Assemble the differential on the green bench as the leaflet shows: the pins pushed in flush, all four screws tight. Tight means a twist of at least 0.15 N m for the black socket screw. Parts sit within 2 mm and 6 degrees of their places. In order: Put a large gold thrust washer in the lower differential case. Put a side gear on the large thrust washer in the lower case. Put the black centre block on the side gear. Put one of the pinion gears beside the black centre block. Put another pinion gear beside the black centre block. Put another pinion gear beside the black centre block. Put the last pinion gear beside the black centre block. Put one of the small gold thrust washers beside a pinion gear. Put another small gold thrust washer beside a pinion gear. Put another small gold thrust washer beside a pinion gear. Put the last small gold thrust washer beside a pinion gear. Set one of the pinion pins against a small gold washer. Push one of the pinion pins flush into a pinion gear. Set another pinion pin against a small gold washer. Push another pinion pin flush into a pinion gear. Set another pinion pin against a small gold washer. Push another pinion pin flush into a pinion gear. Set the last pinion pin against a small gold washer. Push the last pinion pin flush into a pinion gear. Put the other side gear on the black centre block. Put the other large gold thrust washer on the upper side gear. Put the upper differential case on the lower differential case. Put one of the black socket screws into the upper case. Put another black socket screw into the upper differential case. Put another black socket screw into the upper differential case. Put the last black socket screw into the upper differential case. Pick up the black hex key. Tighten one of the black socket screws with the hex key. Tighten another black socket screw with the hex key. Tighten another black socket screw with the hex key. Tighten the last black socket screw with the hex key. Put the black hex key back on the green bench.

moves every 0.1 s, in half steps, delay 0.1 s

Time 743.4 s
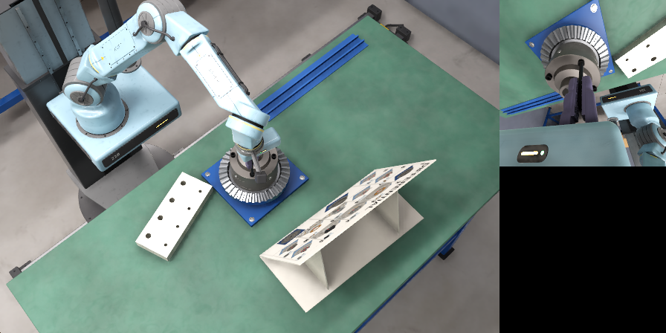C560 R485818430500600500424500435005e434750491

R502500500500404500500
R502500502500404500500
R504500500502404500500
R504498500502402500500
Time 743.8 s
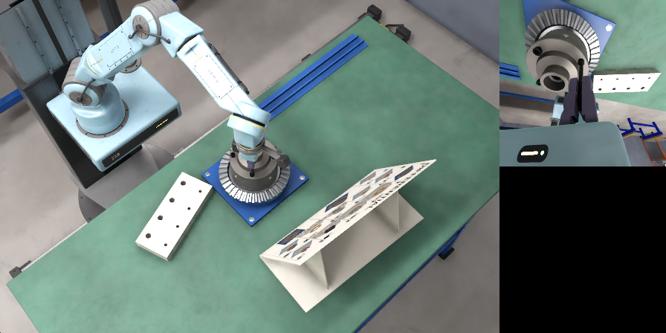C560 R485817431500600500488500401005e431748488

R502498502500404500500
R502498504500404500500
R502500502500404500500
R500502502500402500500
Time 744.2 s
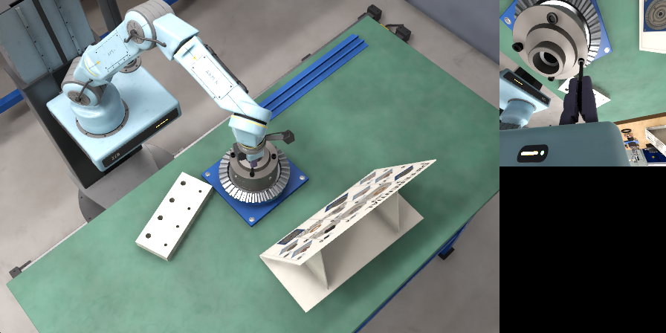C560 R486817431499600500558500418005e428747485

R500500504500402500500
R500500504500404500500
R498502504500404500500
R498500506500404500500
